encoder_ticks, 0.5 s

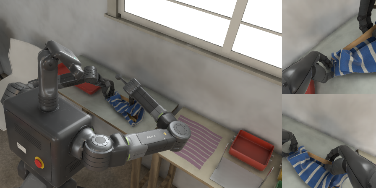R joints 86 31 -77 110 51 -79 85, 527 -26 843, -5 28 -96, 100 -4 -6, 5, tips 15 39 124, 24 60 125, 6 57 125, -10 42 56, -22 42 51. L joints 58 37 -49 115 34 -91 55, 526 143 796, 0 -5 -100, -100 1 0, 13, tips 15 -33 125, 23 -60 126, 6 -60 125, -10 -40 66, -22 -39 59. Torso joints 179. Base. Camera -319 -608 1757, 65 41 -64, 58 -81 7
3032,2406,1169,3299,2624,1151,3020,5,15,39,124,24,60,125,6,57,125,-10,42,56,-22,42,51,2706,2464,1491,3360,2431,1013,2672,13,15,-33,125,23,-60,126,6,-60,125,-10,-40,66,-22,-39,59,179,0,0,2048

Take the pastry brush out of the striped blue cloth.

3019,2443,1180,3315,2629,1175,3009,0,16,52,120,23,55,123,6,51,123,-11,42,56,-21,42,51,2702,2465,1487,3360,2427,1016,2673,14,16,-32,125,24,-61,126,6,-61,126,-10,-40,66,-21,-40,58,179,0,0,2048
